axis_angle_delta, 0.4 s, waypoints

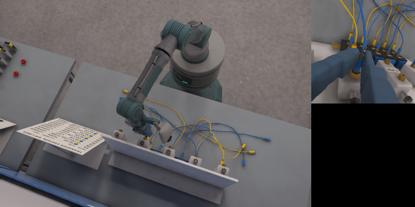R 650 140 248, -6 24 -97, -29 92 24, 9. Base. Camera 866 412 1437, -27 -26 -93, -60 80 -5

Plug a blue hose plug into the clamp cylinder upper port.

position: -0.1 0.1 -0.1; rotation: 0.05 -0.99 -0.13 0.6; gripper: 0.5
base: 0.0 0.0 0.0
